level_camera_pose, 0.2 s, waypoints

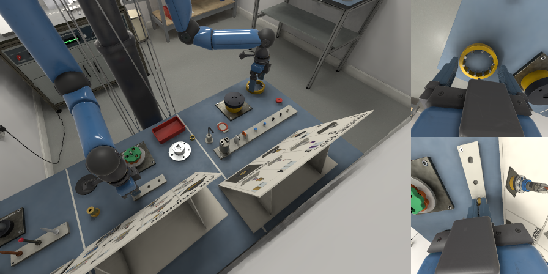R -280 638 225, 0 100 0, 54 0 -84, 8. L 221 642 766, 0 100 0, -56 0 -83, 94. Base. Camera 680, -4 82 57, 100 5 0
R430659306500600500554500416008 L555661441500600500444500417094 B500500500

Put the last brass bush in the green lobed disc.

R429652308500600500554500416000 L555661441500600500445500417094
